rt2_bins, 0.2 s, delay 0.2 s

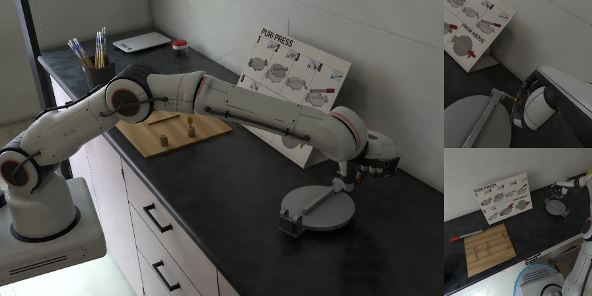R 761 -313 70, 12 18 -98, 88 43 19, 2, tips 25 49 154, 26 81 156, 9 63 92, -15 60 82, -31 58 74. Base. Camera 107 -1233 798, 29 82 -49, 93 -36 -6

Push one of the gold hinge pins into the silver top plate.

0 137 125 115 129 128 128 254 128 128 128 128 128 128 128 128 128 128 128 128 128 128 128 128 128 128
